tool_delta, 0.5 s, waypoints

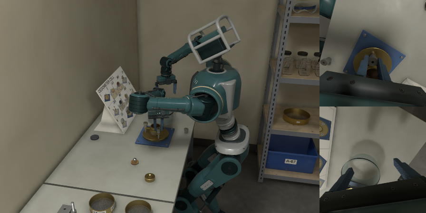R 34 848 1890, 0 100 0, 92 0 39, 110. L -14 902 1539, 0 100 0, -100 0 -9, 24. Base. Camera 989, 0 45 89, 100 1 0

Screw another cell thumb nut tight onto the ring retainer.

R500500500 L500500500500499456515 B500500500
